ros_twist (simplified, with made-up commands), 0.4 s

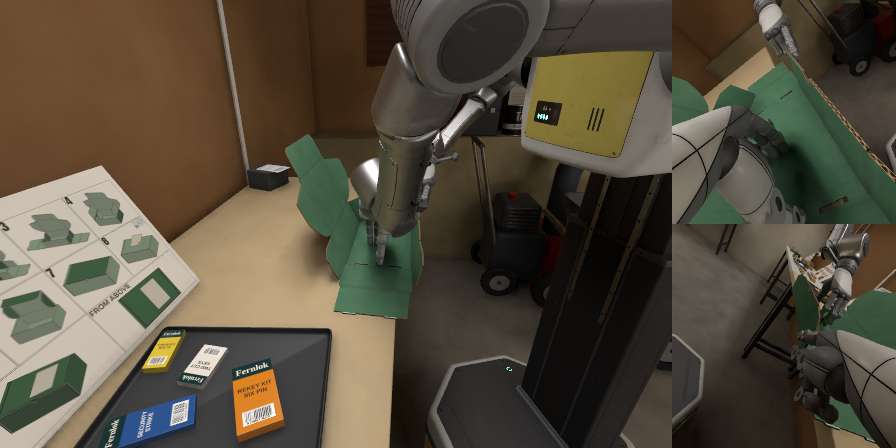R 210 -383 846, 8 12 -99, 57 81 15, 0, tips 31 105 101, 28 152 108, 6 37 82, -11 34 77. L 431 -122 868, 1 -1 -100, 28 96 -1, 67, tips 12 -9 134, 25 -93 135, 7 -93 136, -11 -93 132. Camera 636 527 1263, -14 -89 -43, -98 17 -4

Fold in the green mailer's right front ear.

right_twist: {linear: {x: 0.069, y: -0.030, z: 0.008}, angular: {x: 0.00, y: 0.00, z: 0.15}}
right_gripper: {position: 0.000}
right_thumb: {thumb_x: 0.000, thumb_y: 0.000, thumb_z: 0.000}
right_index: {index_x: 0.000, index_y: 0.004, index_z: -0.006}
right_middle: {middle_x: 0.000, middle_y: 0.000, middle_z: 0.000}
right_ring: {ring_x: 0.000, ring_y: 0.000, ring_z: 0.000}
left_twist: {linear: {x: 0.000, y: 0.000, z: 0.000}, angular: {x: 0.00, y: 0.00, z: 0.00}}
left_gripper: {position: 0.073}
left_thumb: {thumb_x: 0.000, thumb_y: 0.000, thumb_z: 0.000}
left_index: {index_x: 0.000, index_y: 0.000, index_z: 0.000}
left_middle: {middle_x: 0.000, middle_y: 0.000, middle_z: 0.000}
left_ring: {ring_x: 0.000, ring_y: 0.000, ring_z: 0.000}
